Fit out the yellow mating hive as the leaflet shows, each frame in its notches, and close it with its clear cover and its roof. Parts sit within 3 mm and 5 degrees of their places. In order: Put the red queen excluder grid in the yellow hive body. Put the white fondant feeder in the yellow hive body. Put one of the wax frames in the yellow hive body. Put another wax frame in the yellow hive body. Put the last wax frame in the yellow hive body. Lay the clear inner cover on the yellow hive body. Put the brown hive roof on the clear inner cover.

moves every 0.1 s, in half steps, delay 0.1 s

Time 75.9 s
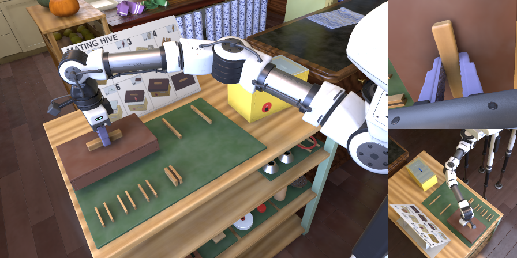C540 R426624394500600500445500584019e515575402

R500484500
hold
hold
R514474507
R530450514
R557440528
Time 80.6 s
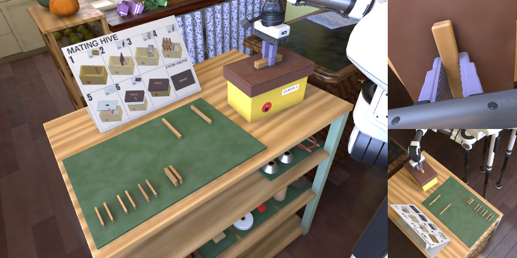C540 R552609458500600500455500589019e632573421

hold
hold
hold
R500502500500500500521
hold
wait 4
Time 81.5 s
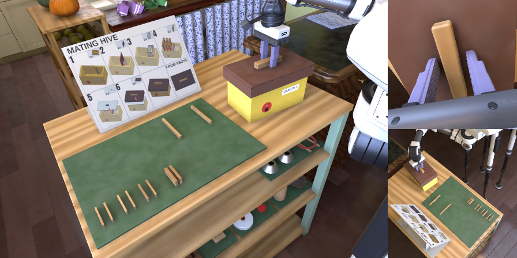C540 R552609458500600500455500589040e632573421

R500488500
R500466500
R502440493500500500529
R508420478
R515424455
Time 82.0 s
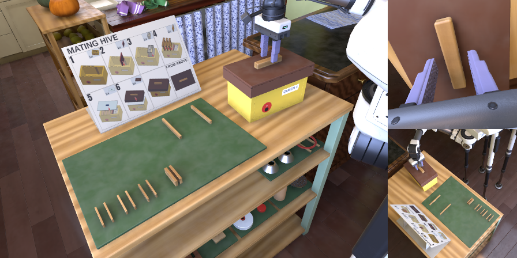C540 R553601457500600500455500589040e631568420

R524444429
R526468422
R524484434
R514494457
R508500481
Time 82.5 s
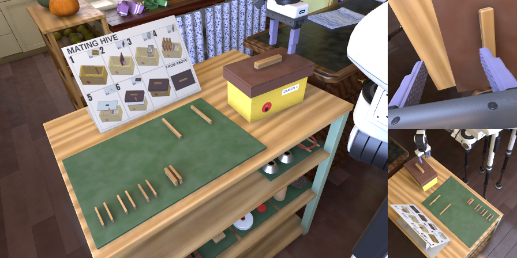C540 R558589440500600501455499589069e638563412

hold
hold
hold
hold
hold
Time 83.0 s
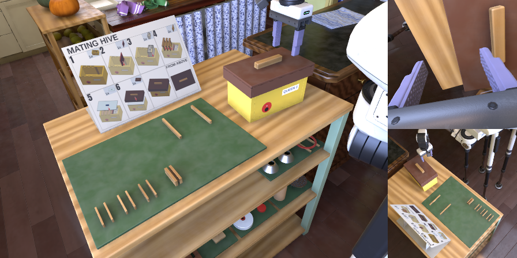C540 R559589439500600500455500589069e639564412

hold
hold
hold
hold
